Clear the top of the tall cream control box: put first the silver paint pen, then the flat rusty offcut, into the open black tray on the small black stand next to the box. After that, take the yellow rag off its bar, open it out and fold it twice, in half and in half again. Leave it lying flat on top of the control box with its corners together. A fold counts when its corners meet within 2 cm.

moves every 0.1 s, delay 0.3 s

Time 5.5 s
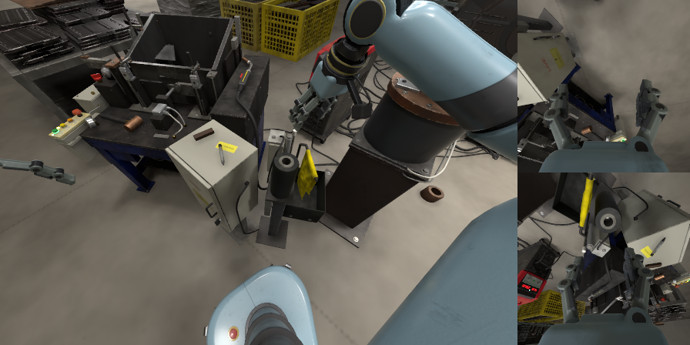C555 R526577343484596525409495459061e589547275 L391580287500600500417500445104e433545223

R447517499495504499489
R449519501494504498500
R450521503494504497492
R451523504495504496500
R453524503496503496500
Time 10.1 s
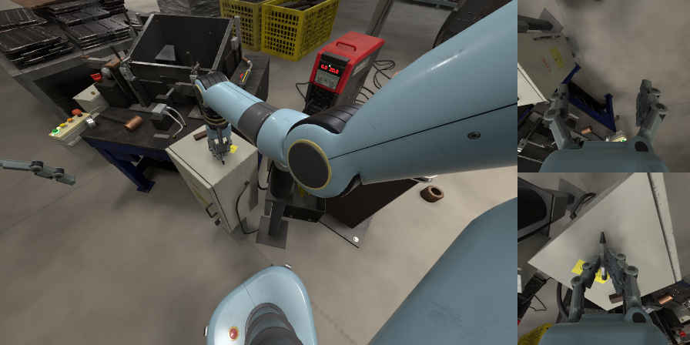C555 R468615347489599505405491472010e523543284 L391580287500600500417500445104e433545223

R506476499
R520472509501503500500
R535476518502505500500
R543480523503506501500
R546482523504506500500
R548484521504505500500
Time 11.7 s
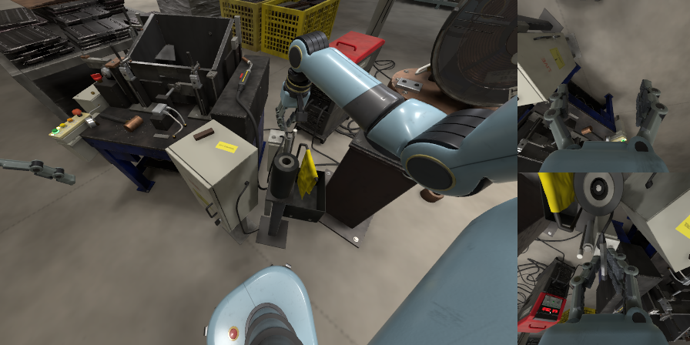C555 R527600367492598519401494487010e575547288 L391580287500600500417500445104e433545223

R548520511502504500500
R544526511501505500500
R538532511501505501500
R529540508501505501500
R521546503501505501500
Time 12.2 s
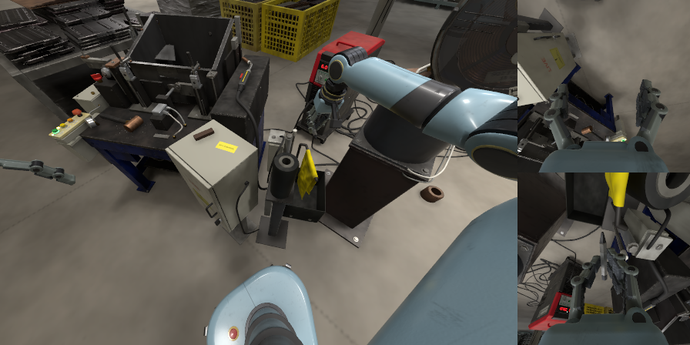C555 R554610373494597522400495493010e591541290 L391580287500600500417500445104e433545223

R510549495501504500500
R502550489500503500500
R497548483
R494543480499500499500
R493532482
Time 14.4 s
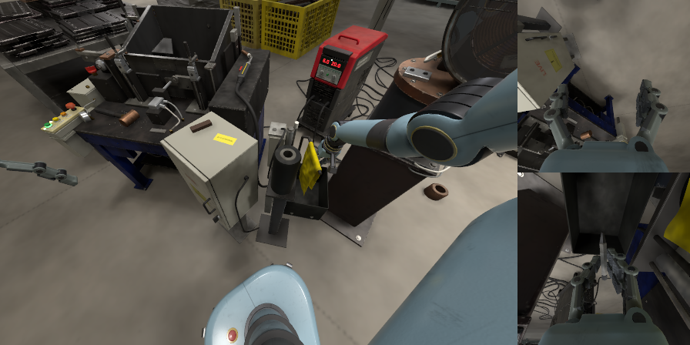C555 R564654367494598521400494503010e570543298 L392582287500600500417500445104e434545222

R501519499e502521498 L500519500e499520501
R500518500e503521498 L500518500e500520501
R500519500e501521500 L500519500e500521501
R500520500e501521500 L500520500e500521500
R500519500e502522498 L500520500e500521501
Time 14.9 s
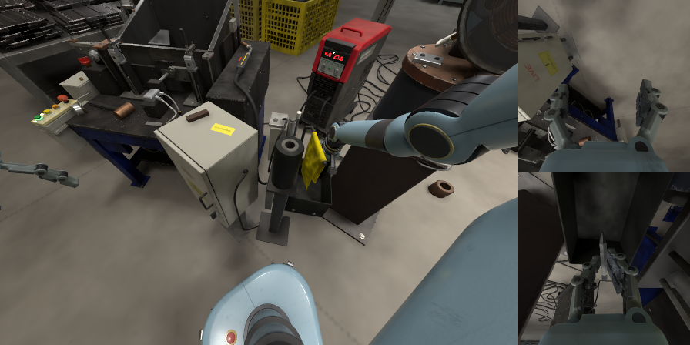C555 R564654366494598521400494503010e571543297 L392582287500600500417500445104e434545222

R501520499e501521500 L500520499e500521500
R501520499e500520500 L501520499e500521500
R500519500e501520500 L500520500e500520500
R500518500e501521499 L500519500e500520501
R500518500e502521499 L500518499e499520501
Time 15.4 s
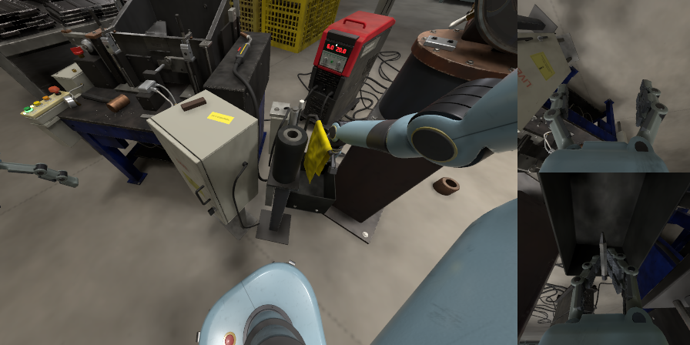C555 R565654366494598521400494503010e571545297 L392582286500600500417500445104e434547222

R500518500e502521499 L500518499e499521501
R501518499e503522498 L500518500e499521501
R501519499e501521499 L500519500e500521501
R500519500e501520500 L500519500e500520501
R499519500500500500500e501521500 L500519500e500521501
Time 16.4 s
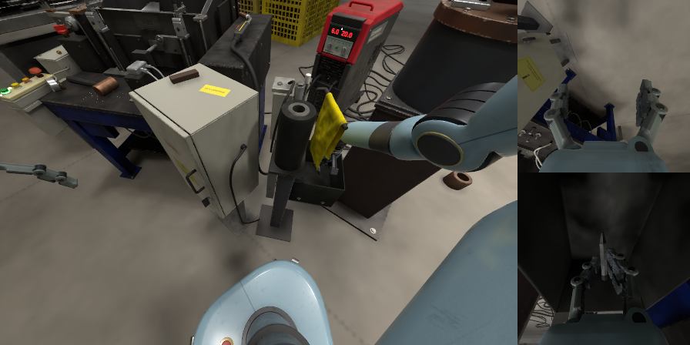C555 R565654365495598520400494503010e573546295 L392581286500600500417500445104e434547222

R500519500e502522499 L500519500e499522501
R500516500e505522497 L500516500e499521502
R499512500e508522494 L500512500e498521503
R500508500e506515496 L500508500e499514502
R500504501e502507499 Le499506501
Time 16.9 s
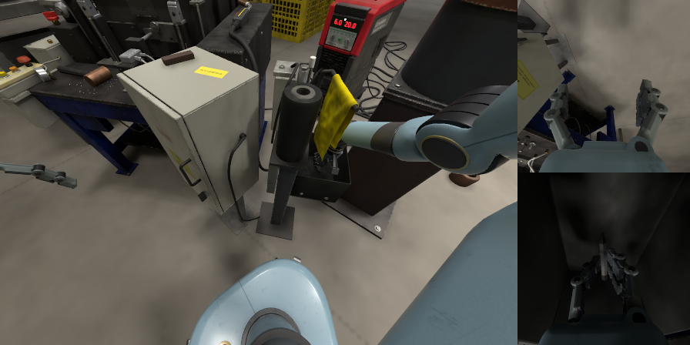C555 R565652365495598520400494503010e575545293 L393580285500600500417500445104e434547222

hold
hold
hold
hold
R500502500
R500504500
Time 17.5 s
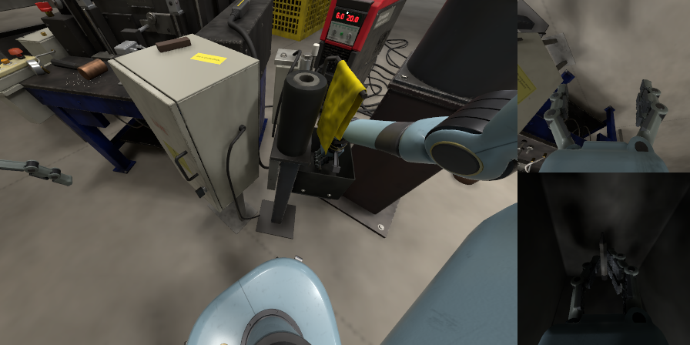C555 R565651365494598521400494503010e577545292 L393578285500600500417500445104e434547222

R500505499
R499505499 L500500500
R500506499
R500505500
R500505500
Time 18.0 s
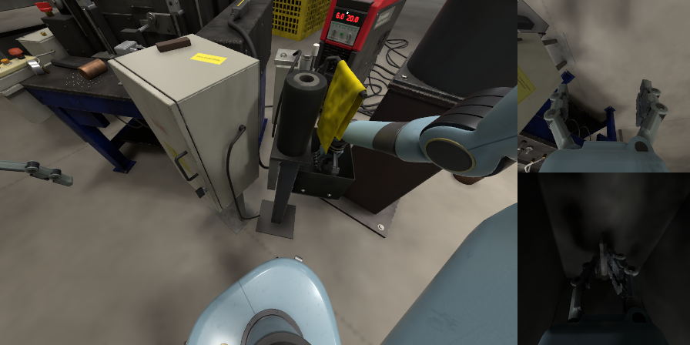C555 R565653365494598520400494503010e575545294 L393579285500600500417500445104e434547222

R500505499
R500505500
R500505500
R500505500
R500499500
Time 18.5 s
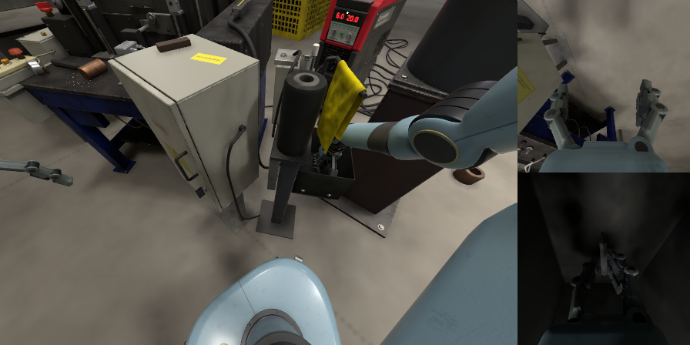C555 R565656365494598520400494503010e571544297 L393579285500600500417500445104e434547222

hold
R501499499
hold
hold
hold
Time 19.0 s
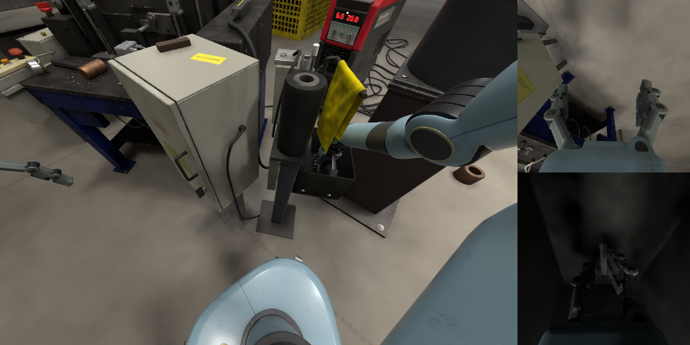C555 R565656365495598520400494503010e571544297 L393579285500600500417500445104e434547222

R500499500500500500510
hold
R500498500500500500517
R500494500
R500485502501500501500
R498470505505500504500
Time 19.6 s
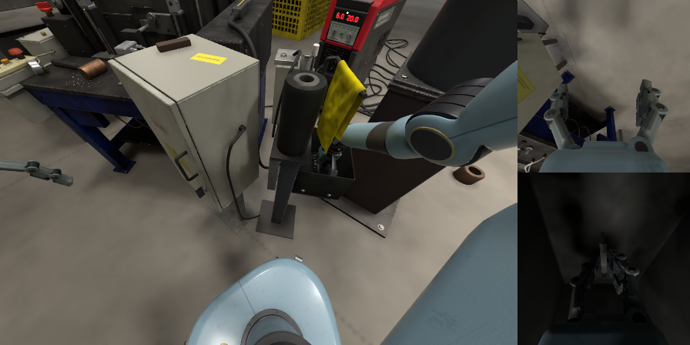C555 R565656365495598520400494503025e571544297 L393579285500600500417500445104e434547222

R496458508508500507500
R496452510511499509500
R497449512513499511500
R502447511513497510500
R507446511512496508500
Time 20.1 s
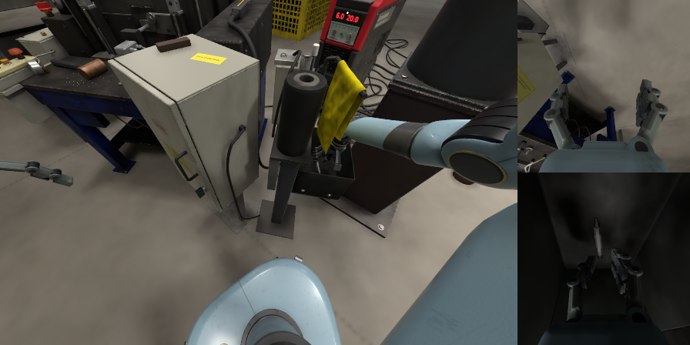C555 R564638368487594531401485501028e589544285 L393579285500600500417500445104e434547222

R508446513511495507500
R507447516511494505500
R506448520510492502500
R504448523509492500500
R501449526509491499500
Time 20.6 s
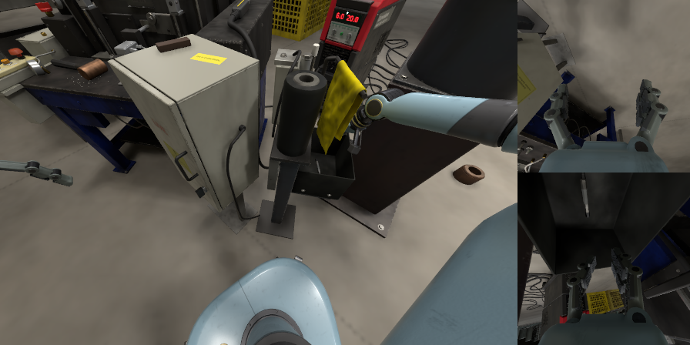C555 R566612374472584547404473491028e613528282 L393579285500600500417500445104e434547222

R498451528509491498500
R495452530509491497500
R491452530509491496500
R488454530508491495500
R485455529507491495511
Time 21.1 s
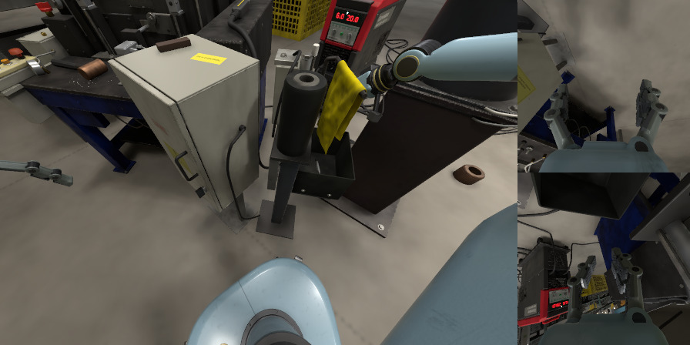C555 R566583388465575556407479470028e623509293 L393579285500600500417500445104e434547222

R480457528507490495500
R475459526507489495513
R468462522505488496500
R462465518504487496500
R457469513503485496500
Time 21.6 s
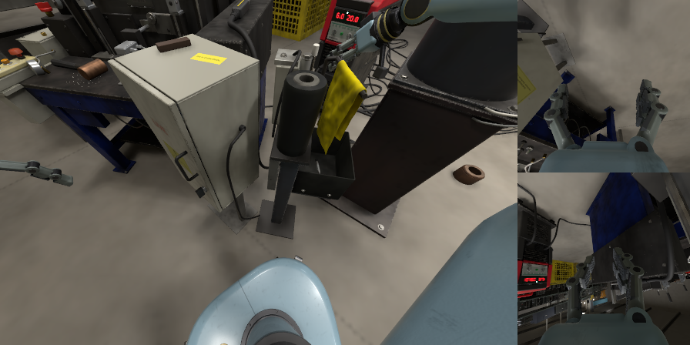C555 R556559404461571559413493451042e618506302 L393579285500600500417500445104e434547222

R453473509502484495500
R452477504500483495500
R451481501499482496500
R452484498499482496500
R454487495499482496500
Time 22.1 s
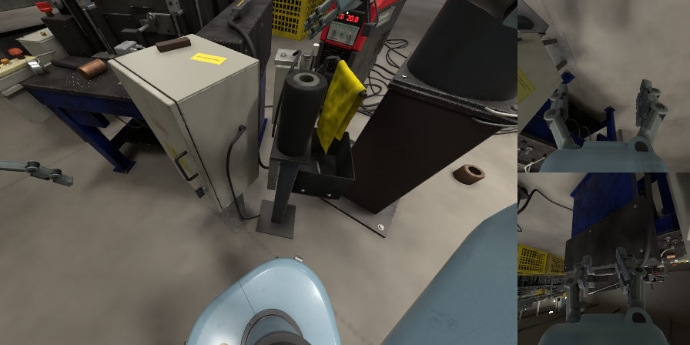C555 R533543410452573549430502428042e597519313 L393579285500600500417500445104e434547222

R456489492498482496500
R457491490497482496500
R458492489498482495500
R460493487498482495500
R461493485497482495500
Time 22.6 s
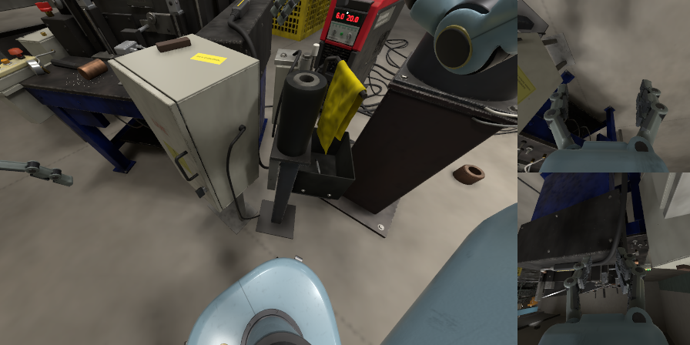C555 R509537407444578528459504409042e570522324 L393579285500600500417500445104e434547222

R462494484497482495500
R463495482498482495500
R465495481498482496500
R466495480497482496500
R466496479497482495500
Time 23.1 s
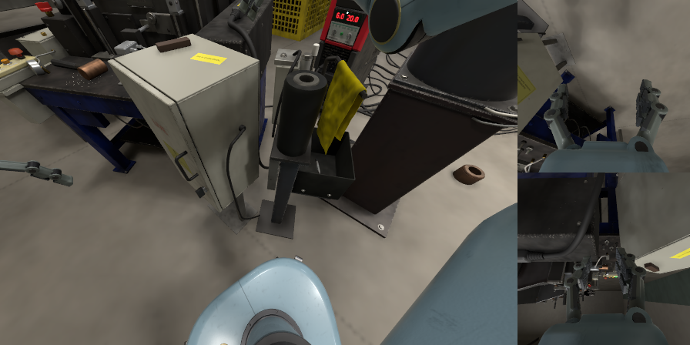C555 R488534399446584506493502400042e547516328 L393579285500600500417500445104e434547222

R467498477498482495500
R469498475498482495500
R470499474498483495500
R470500474498483495500
R471502473498482494500
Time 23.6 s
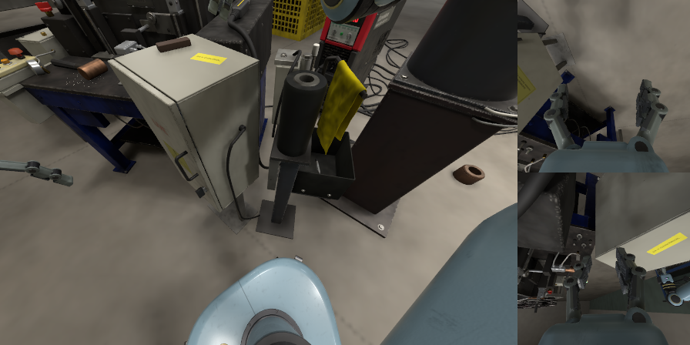C555 R471533389454588487524498403042e528508329 L393579285500600500417500445104e434547222

R473503472498482494500
R475504472498483495500
R478504474498485496500
R484502481499489497500
R490501489499494498500
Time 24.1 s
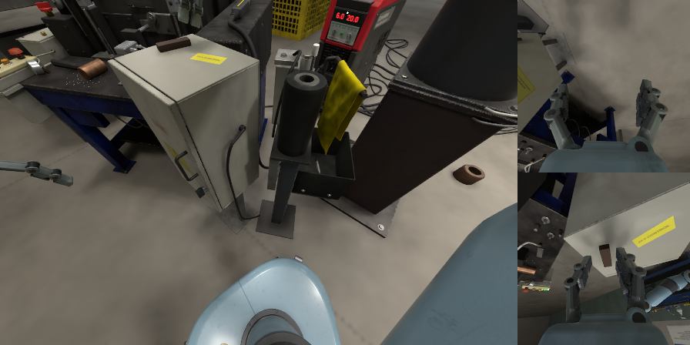C555 R456534374471591471553490416042e512499325 L393579285500600500417500445104e434547222

R496500495499497499500
hold
hold
R501500500
hold
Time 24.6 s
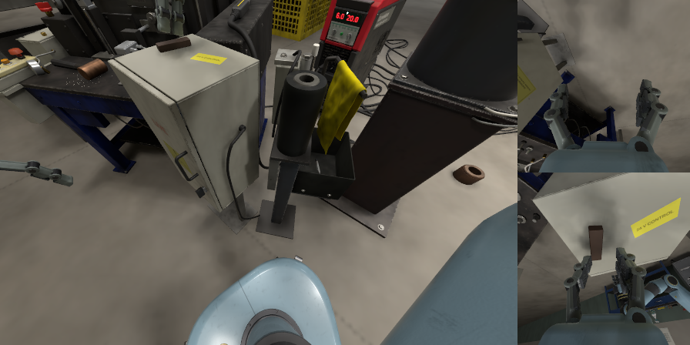C555 R449535367480592465565485425042e507495323 L393579285500600500417500445104e434547222

R500501501500501500500
R499502502
R499503503501502500500
R499504503
R499504502
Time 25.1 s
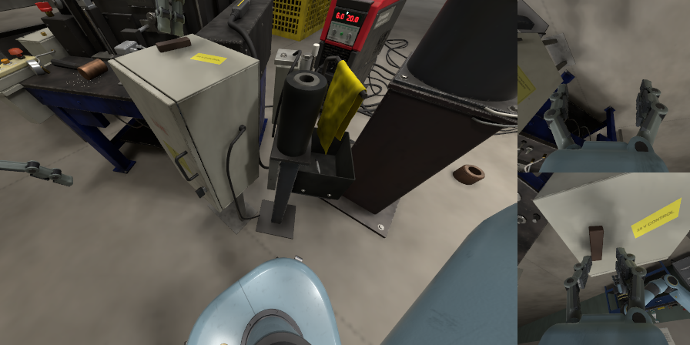C555 R449536367480591465564485425042e507494324 L393579285500600500417500445104e434547222

R499503502500501500500
R498502502500502500500
R498502502
R499504501
R500505501
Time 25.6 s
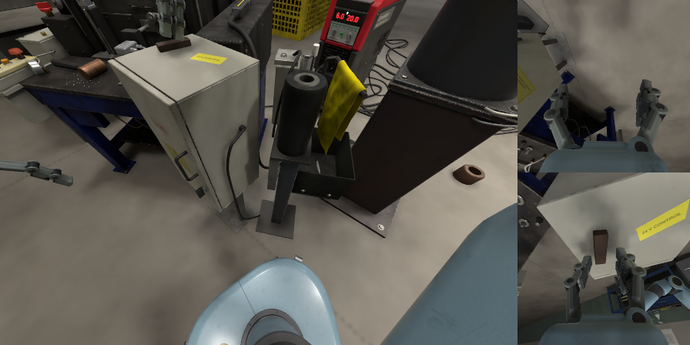C555 R448538369479592466562486423042e507493324 L393579285500600500417500445104e434547222

R501505500
R501505500
R500505499
R500505499
R500505499
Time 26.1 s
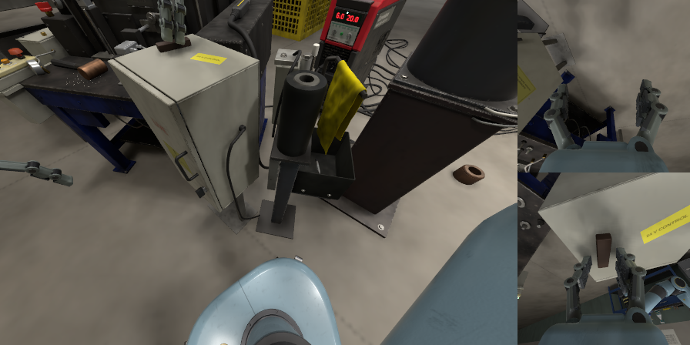C555 R448541369479592466562486423042e507492324 L393579285500600500417500445104e434547222

R500499500
hold
hold
hold
hold
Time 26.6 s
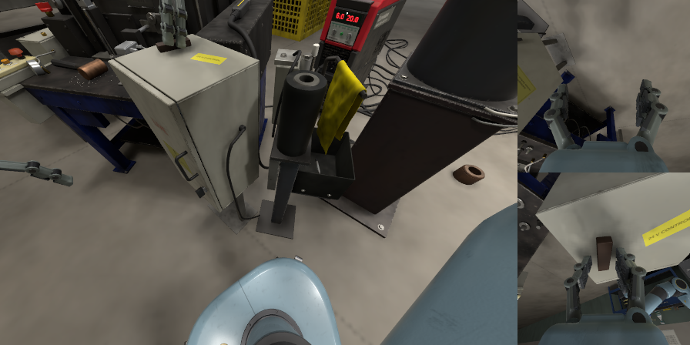C555 R448542369479592466562486423042e507492324 L393579285500600500417500445104e434547222

hold
R500502500500501500490
R500503500500501500460
R501503499500500500460
R502503498500499500465
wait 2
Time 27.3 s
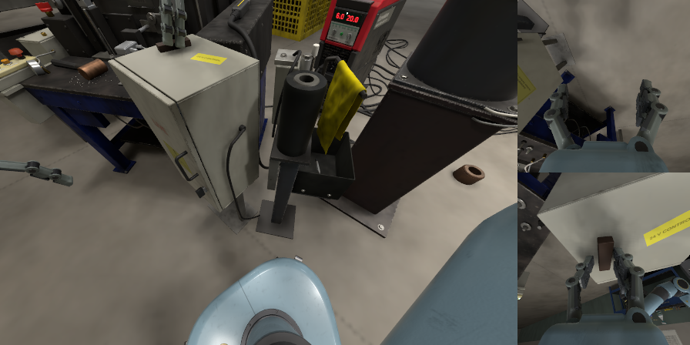C555 R448542370478592467561486422023e507493324 L393579285500600500417500445104e434547222

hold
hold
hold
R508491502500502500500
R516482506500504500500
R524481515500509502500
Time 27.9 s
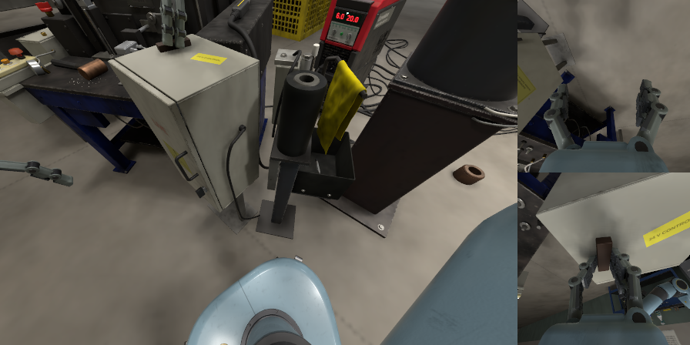C555 R448542369478592467562487422023e507493324 L393579285500600500417500445104e434547222

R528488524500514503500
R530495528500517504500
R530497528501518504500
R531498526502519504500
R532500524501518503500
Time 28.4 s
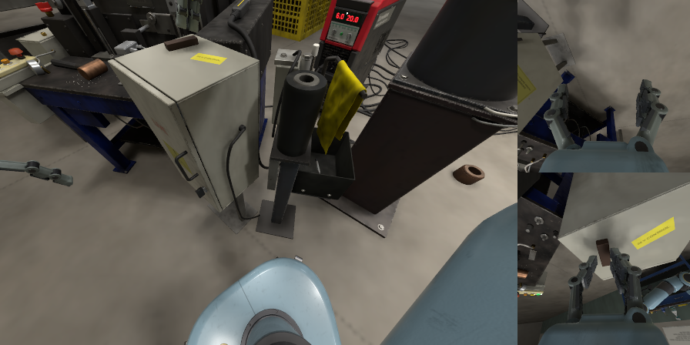C555 R460535379469591473546489412023e517501327 L393579285500600500417500445104e434547222

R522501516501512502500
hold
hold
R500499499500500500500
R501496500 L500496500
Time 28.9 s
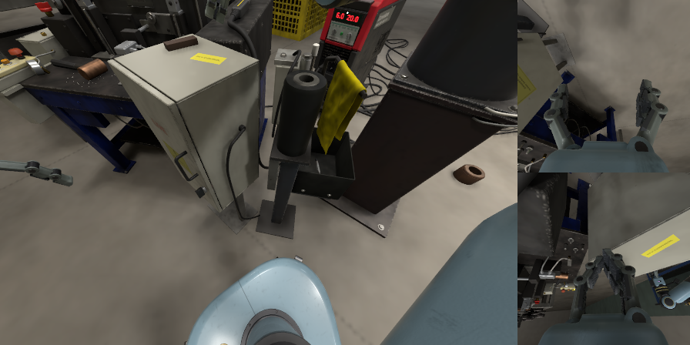C555 R473535389459589483523493403000e529507329 L393579285500600500417500445104e434547222

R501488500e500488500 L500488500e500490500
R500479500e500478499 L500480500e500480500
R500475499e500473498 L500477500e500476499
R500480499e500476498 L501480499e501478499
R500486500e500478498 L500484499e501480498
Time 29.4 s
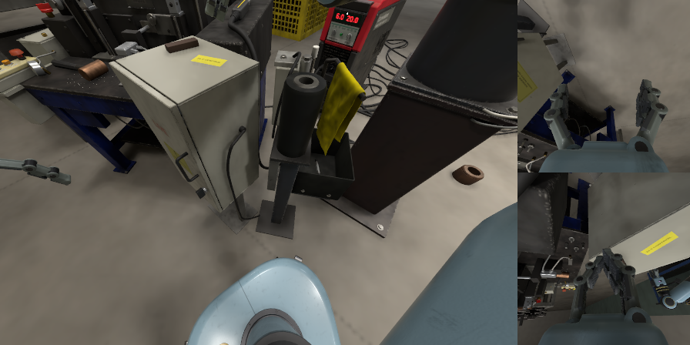C555 R472534389458589484523493403000e529507330 L392577286500600500417500445104e433547223

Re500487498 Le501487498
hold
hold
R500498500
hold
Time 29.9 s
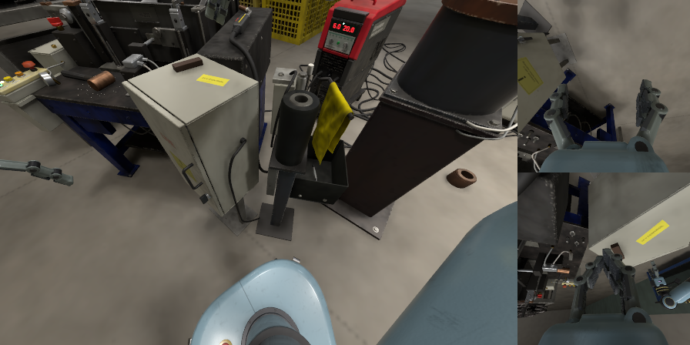C555 R472536389459590483523492403000e528505329 L392579286500600500417500445104e434546222

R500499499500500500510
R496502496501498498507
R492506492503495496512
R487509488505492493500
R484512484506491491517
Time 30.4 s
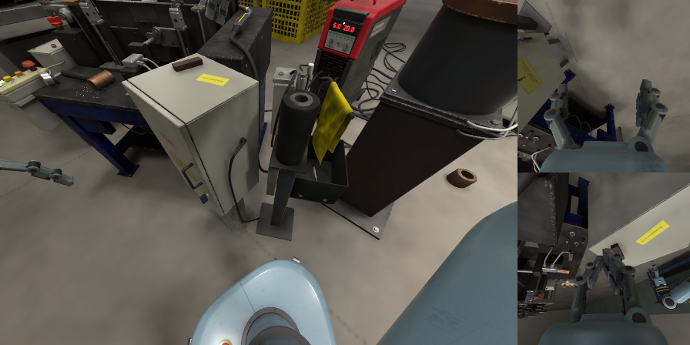C555 R472536389460590483524493403005e528505329 L392579286500600500417500445104e433546222

R482512482507490490500
R482511482507489490510
R483509482506488490500
R483508481506488490515
R483508481506489491500
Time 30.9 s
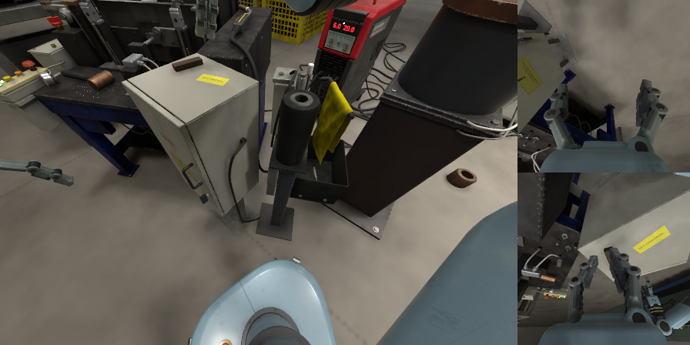C555 R463542381477597489539498408027e517508322 L392579286500600500417500445104e434546222

R484509483505490492500
R487508487503492493500
R491507491501494495500
R495504495501496498500
hold
